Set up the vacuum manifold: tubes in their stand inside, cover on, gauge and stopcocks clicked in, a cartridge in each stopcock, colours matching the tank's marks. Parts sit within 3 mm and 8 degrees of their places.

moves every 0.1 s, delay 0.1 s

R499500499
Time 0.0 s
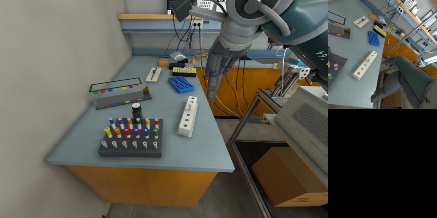C540 R535542326499600500524500597096t515488623i521606624m504606625r487607622l472604602e596536281 E514540

R499497499
R498492499e501493500
R498484499e501485500
R498477499e501478500
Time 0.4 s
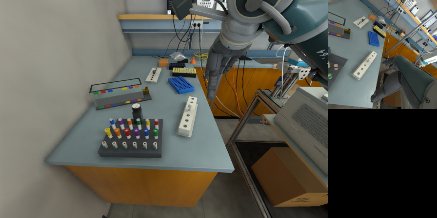C540 R535542326499600500524500597096t515488623i521606624m504606625r487607622l472604602e596536281 E514540

R499472499e500475499
R499471499e499474499
R498476499e500478500
R498477499e500479500
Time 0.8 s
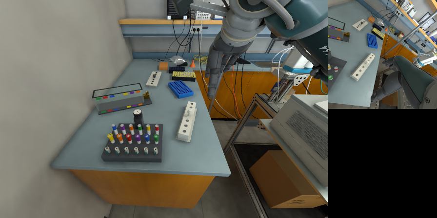C540 R535540326499600500524500597096t515488623i521606624m504606625r487607622l472604602e596536281 E514540

R498480499e501481500
R498479499e501480500
R499478499e501479500
R499478499e502479499
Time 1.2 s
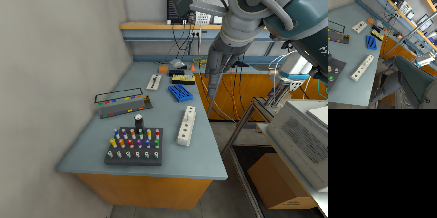C540 R535540326499600500524500597096t515488623i521606624m504606625r487607622l472604602e596535281 E514540

R498483499e503482499
R498491499
hold
hold
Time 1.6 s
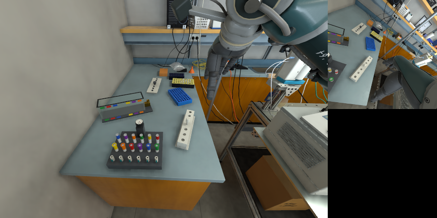C540 R535542326499600500524500597096t515488623i521606624m504606625r487607622l472604602e596536281 E514540

hold
hold
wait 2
R499499499500501501500
R500500498500502503500
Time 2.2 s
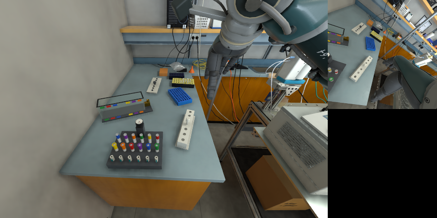C540 R535541326499600500524500597096t515488623i521606624m504606625r487607622l472604602e596536281 E514540

R502500498500504506500
R503499497501505509500e511504492
R504499496501506511500
R505499494500508513500e515505487
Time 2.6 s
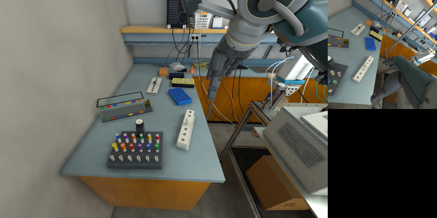C540 R536542326489599501530502596096t515488623i521606624m504606625r487607622l472604602e598538279 E514540

R506499494500510516500e516508485
R507497493500511518500e517508483
R508496492499512520500e519510481
R509495491499514522500e520510478
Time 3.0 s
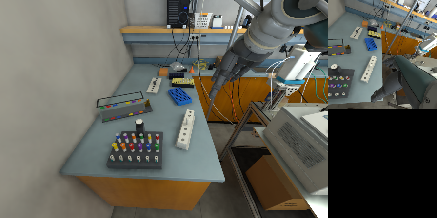C540 R538541323467594504541511590096t515488623i521606624m504606625r487607622l472604602e605540273 E514540

R510495489498516524500e521512475
R512493487497518526500e521512472
R513492485496519528500e522514468
R513490484496520529500e522513464
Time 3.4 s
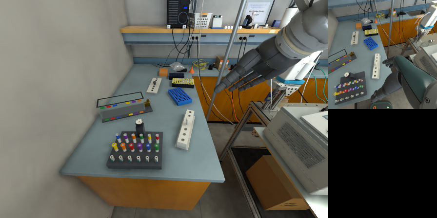C540 R542538319438577512554531578096t515488623i521606624m504606625r487607622l472604602e613544264 E514540

R514489482495521530500e520513462
R515487481493522532500e519512458
R515486479492522533500
R516486477491523534500
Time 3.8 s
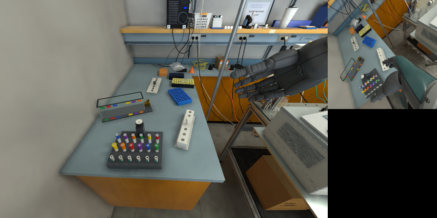C540 R548531312415541533553565555096t515488623i521606624m504606625r487607622l472604602e622550245 E514540

R516486474489524535500
R515485473488524536500
R514485472487524537500
R513486471486524538500
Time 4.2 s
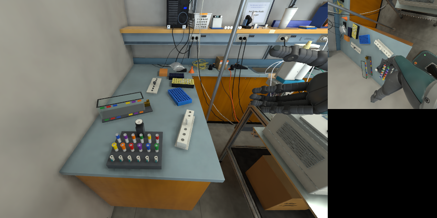C540 R555524303419505558525593527096t515488623i521606624m504606625r487607622l472604602e626554224 E514540

R512487470484524538500
R511501476482525535500
R507510492483523535500
R500503510487516539500
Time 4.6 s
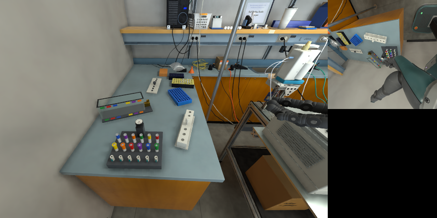C540 R561522295447486583479598504096t515488623i521606624m504606625r487607622l472604602e625555203 E514540

R497488521492511544500
R500480525494509547500e495497487
R507480524495510547500e495495485
R513481522494510547500e495493486
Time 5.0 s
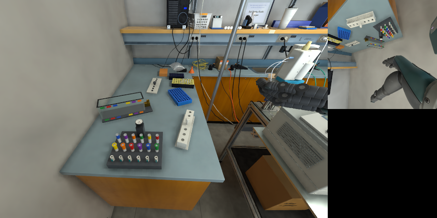C540 R563517303471470591430572501096t515488623i521606624m504606625r487607622l472604602e624555200 E514540

R519483522494511547500e496493488
R526485523494511547500e496490489
R531490523495511546500e497492492
R535494521496512545500
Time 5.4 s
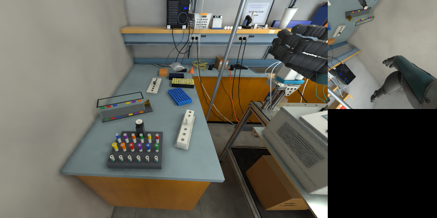C540 R574511312506471596401514510096t515488623i521606624m504606625r487607622l472604602e623551195 E514540

R538498519497513543500
R540501517498513541500e498491498
R542506514499513540500e498492500
R543509511501514538500e499493499
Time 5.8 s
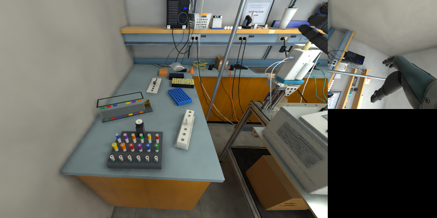C540 R592512320535488593414456527096t515488623i521606624m504606625r487607622l472604602e622547193 E514540

R544513507502515535500e498491500
R542515504503515533500e499491499
R541517500503515530500e498491500
R539519497504515528500e498490500
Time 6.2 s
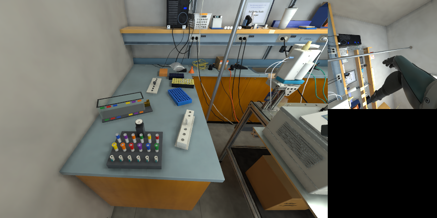C540 R611519322554509584453421539096t515488623i521606624m504606625r487607622l472604602e621544194 E514540

R536519495505515525500e499491500
R533519493505515522500e499491502
R530519491505514519500e499493502
R527518489505514517500e499493502
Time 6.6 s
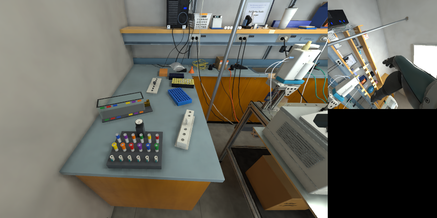C540 R627528319564524573491408539096t515488623i521606624m504606625r487607622l472604602e620540194 E514540

R523517488505513515500e499493502
R520516488504512513500e498492503
R517513489504511510500e499494502
R514511490504510508500e500496503
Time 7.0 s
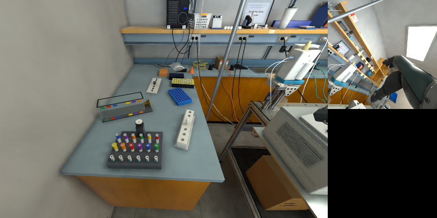C540 R638536314570534563518406530096t515488623i521606624m504606625r487607622l472604602e620537196 E514540

R511510490503509507500e500496502
R508508492502507506500e499495502
R506505493502505504500e499497501
R504503495502504502500e500499500
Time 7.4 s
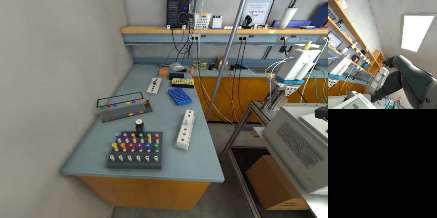C540 R642540311573538557528407525096t515488623i521606624m504606625r487607622l472604602e620536196 E514540

R501501497501502501500
R499501499
hold
hold
hold
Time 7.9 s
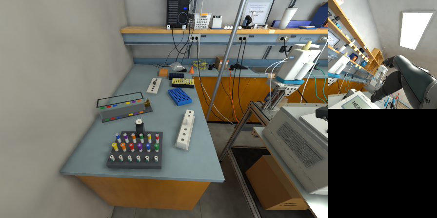C540 R643540310574538556530407523096t515488623i521606624m504606625r487607622l472604602e620536197 E514540

hold
hold
R497498499
R496498499
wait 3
B500500502
B502500508
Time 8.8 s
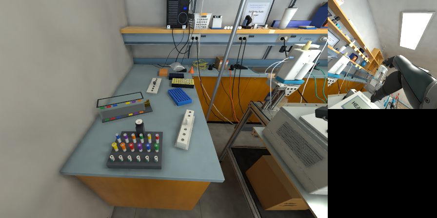C540 R643540310574538556530407523096t515488623i521606624m504606625r487607622l472604602e620536197 E514540

B504501516
B506502526
B508503535
B510503543
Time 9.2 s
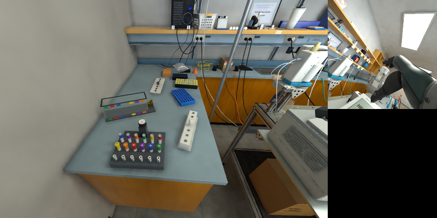C540 R642540310574538556530407523096t515488623i521606624m504606625r487607622l472604602e620536197 E514540

B511504551
B513504558
B514505565
B516505570
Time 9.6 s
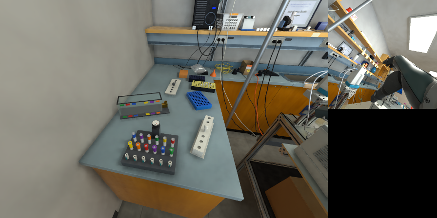C540 R642540310574538556530407523096t515488623i521606624m504606625r487607622l472604602e620536197 E514540

B516506575
B518506579
B518507583
B519507586
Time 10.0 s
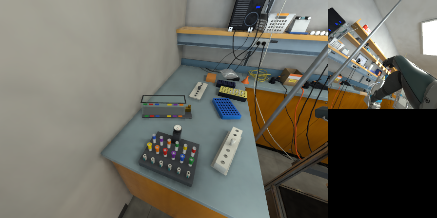C540 R642540310574538556530408523096t515488623i521606624m504606625r487607622l472604602e620536197 E514540

B519507587
B519507588
B519507587
B519507586
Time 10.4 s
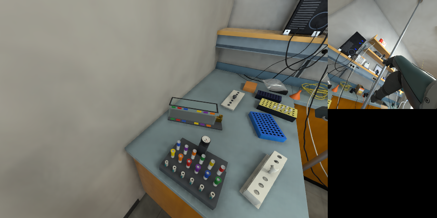C540 R642540310574538556530408523096t515488623i521606624m504606625r487607622l472604602e620536201 E514540

B519507583
B518507580
B516506576
B515505571
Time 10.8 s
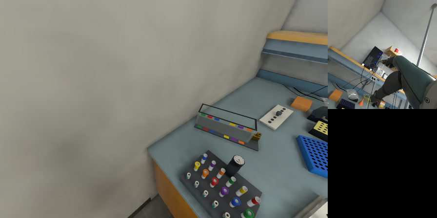C540 R642540309574538556530408523096t515488623i521606624m504606625r487607622l472604602e620536200 E514540

B514505565
B513504559
B511504552
B510503544
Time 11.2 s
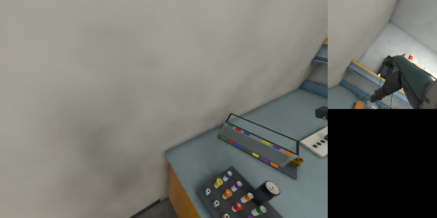C540 R642540309574538556530407523096t515488623i521606624m504606625r487607622l472604602e620536196 E514540

B508503535
B506502527
B504501518
B502500509
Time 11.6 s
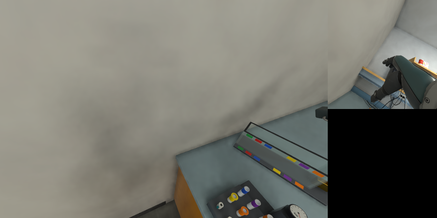C540 R642540309574538556530408523096t515488623i521606624m504606625r487607622l472604602e620536196 E514540

R499499499
hold
hold
hold
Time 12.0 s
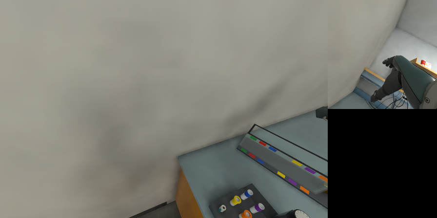C540 R643540309574538556530407523096t515488623i521606624m504606625r487607622l472604602e620536196 E514540

hold
E490500
E467501
E434503
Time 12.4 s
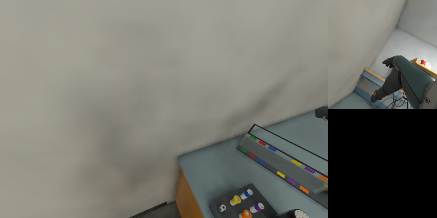C540 R641540312573538557530408523096t515488623i521606624m504606625r487607622l472604602e620536198 E513540

E399505
E371506
E353506
E348506
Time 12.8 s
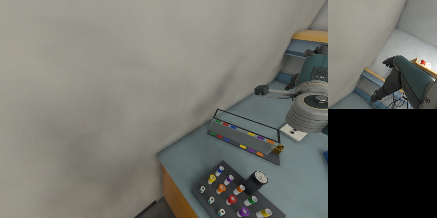C541 R597540360544538581518407533096t515488623i521606624m504606625r487607622l472604602e622535248 E490541

E355506
E375505
E405504
E442503
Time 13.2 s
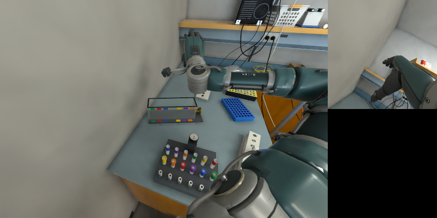C543 R516539390497538592499407538096t515488623i521606624m504606625r487607622l472604602e595535306 E460542

hold
hold
hold
hold
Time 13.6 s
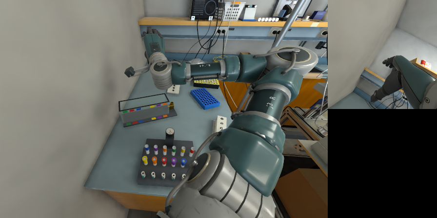C543 R484539390479538590491407537096t515488623i521606624m504606625r487607622l472604602e578535323 E448543

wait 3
Rr500499500
Ri501500500m501500500r500480501l501492504
Ri502500500r501448487l503463506
Ri502500500m502500500r502438457l507439486
Rr502459447l506447460
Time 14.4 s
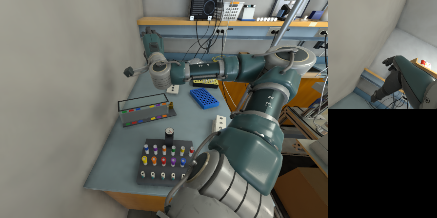C543 R484539390479538590491407537096t515488623i522605624m505606625r488581621l473591608e578535323 E448543

Rl505474456
Rr501499488l501497474
Rr500500498l500500492
Rr500500498l500500498
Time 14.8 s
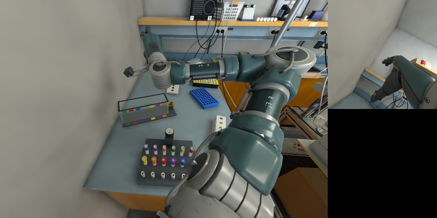C543 R484539390479538590491407537096t515488623i523606624m506606625r490540569l479539565e578535323 E448543

R501499501500501500500r500501497l500500498
R503499507499502499500r500500498
R507499515498504498500r500500498l500500498e500508502
R511500524496507497500l500500498e500514505
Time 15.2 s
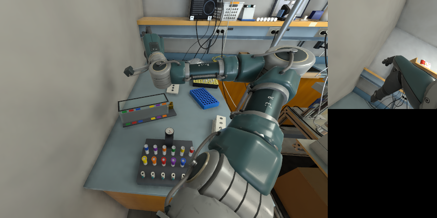C543 R484539391480539590491408538096t515488623i523606624m506606625r490541567l479539562e578535324 E448543

R516502533494509497500e499519507
R520504540493510496500e497521508
R525508545491511495500e496526509
R529513549488511495500e494531510
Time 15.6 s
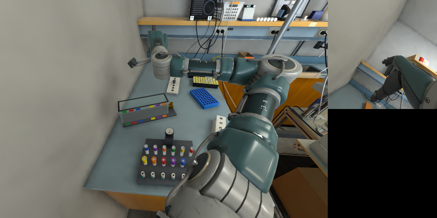C543 R491540404492546588492411546096t515488623i523606624m506606625r490540566l478539560e577542326 E448543

R532520550485510495500
R533528550483508496500
R533536548481506497500
R532545544480503498500
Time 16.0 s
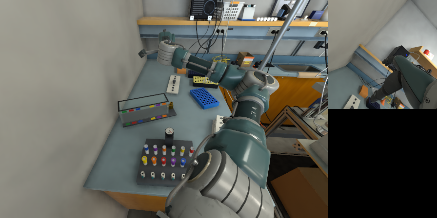C543 R504549425507564577494424564096t515488623i523606624m506606625r490540566l478539560e573556331 E448543

R529552539480501499500e482533508
R526558533480499499500e480533507
R520563527481496501500e478535506
R515564520482495502500e477532505
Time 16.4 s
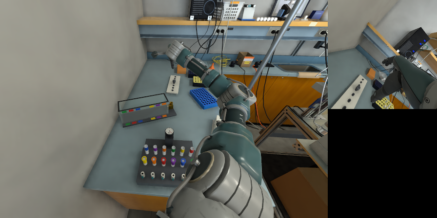C543 R517575442510585551493449586096t515488623i523606624m506606625r490540566l478539560e564573334 E448543

R510565513484494503500e477530504
R505560508487494503500e479525502
R501555504489494504500e480521502
R498547500491495504500e481518502
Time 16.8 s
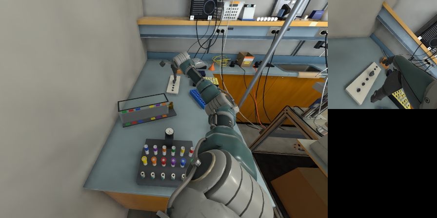C543 R520601447502595532487469594096t515488623i523606624m506606625r490540566l478539560e556584335 E448543

R497537498493496503500e484514501
R498527497495497502500e488509501
R499515497e492505501
R500505497
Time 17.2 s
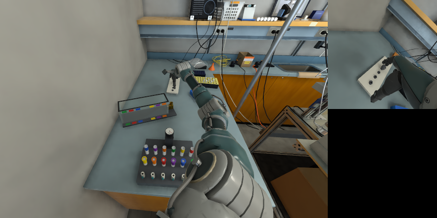C543 R519615447496597523483477596096t515488623i523606624m506606625r490540566l478539560e552587335 E448543

R500500497500500500500
R500499498
hold
R500499498t500502501i500495501m500498500
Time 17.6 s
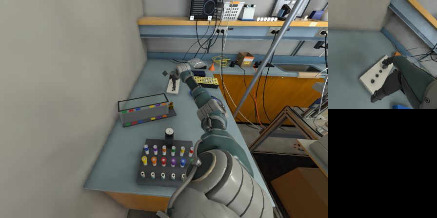C543 R519617447496597522482478596096t515488623i523606624m506606625r490540566l478539560e551588335 E448543

R501506497t500507501i500489501m500492500
R503514497t500511501i501486501m500488500
R503520497500501500500t500513501i501488500m500488500
R503521498t500512500i500489500m500488500
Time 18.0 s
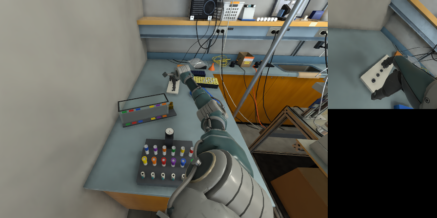C543 R519620447496597522482478596087t515495624i523594626m506599625r490540566l478539560e552589335 E448543

R502521497t500512500i500489500m500488500
R502521497500501500500t500512500i500495500m500488500
R501519497t500505500i500495500m500495500
R501515498t500504500i500497500m500495500
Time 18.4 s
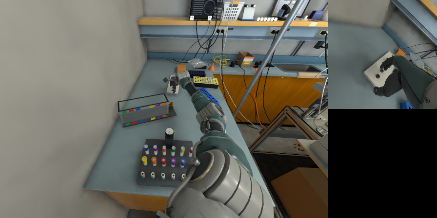C543 R520630447496598522484478596055t515512625i524582626m506582625r490540566l478539560e550593333 E448543

R500510498t500503500
R500507498l501500499
Rt499500500
Rt500501500
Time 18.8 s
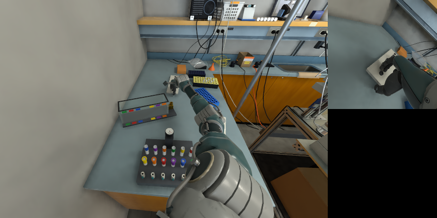C543 R520634447496598522484478596049t515515625i524579626m506579625r490540566l479539560e549594333 E448543

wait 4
R501498497
hold
hold
hold
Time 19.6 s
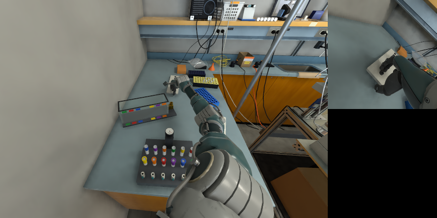C543 R521634447496598522484478596048t515515625i524579626m506578625r490540566l479539559e550594333 E448543

Rt500505500i500495500m500495500
hold
Rt500505500i500494500m500495500
Rt500504500i500494500m500498500
Rt500504500i500499500m501500500
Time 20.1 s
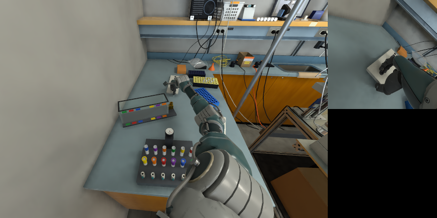C543 R521634447496598522484478596039t515520625i524574626m506574625r490540566l479539559e550594333 E448543

Rt500501499i500498499m500499499
Rt500505499i499497499m500497499r500500498l500500499
Rt500506499i499496499m500495499r500500497l500500497
R502499495t500504499m500497499r500500497
R505499489501499500500t500505499m500497499r500500497l501500497
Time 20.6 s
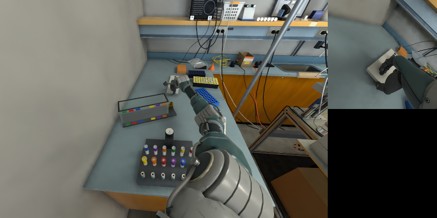C543 R521634447496598522484478596034t515523624i524572625m506573625r490540563l479539557e550594333 E448543

R509500481500498500500r500500497
R511500474500497500500t500506499i500495499m500496499l501501498
R513500470500497501500r500500497l500501498
R514500467500496501500t501507499m500495499l500500498
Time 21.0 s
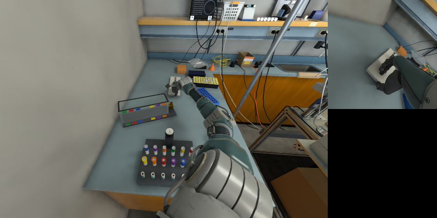C543 R524634440496597523481477595033t515524624i524571625m506573625r490540560l479540555e559595329 E448543

R515500465499496500500t501508498i499495499m500494499r500501497l500500498
R515500465499496500500t502509498i499494499l500501498
R515500465499496500500m500494499
R516500465500496500500r500501499
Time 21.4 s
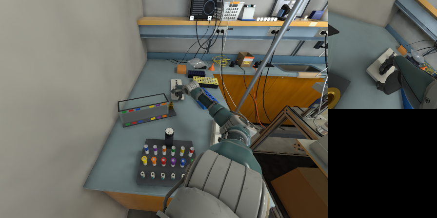C543 R529634427494597522476477594032t515524624i524571625m506572625r490541557l479540552e573595319 E448543

R515500465l500501499
R515500465
R514500465r499501499
R514500465
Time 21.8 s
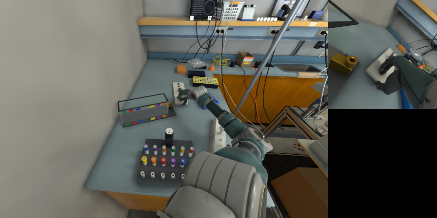C543 R535634413493597522473477593032t515524624i524571625m506572625r490542557l478542551e582600307 E448543

R514500465
R514500466
R513499466
R513500466
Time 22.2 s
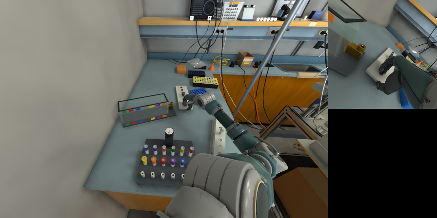C543 R541634399493597522473477593031t515525624i524570625m506572625r490542556l478542551e587604294 E448543

R513500466
R513500467
R512500470
R510500474
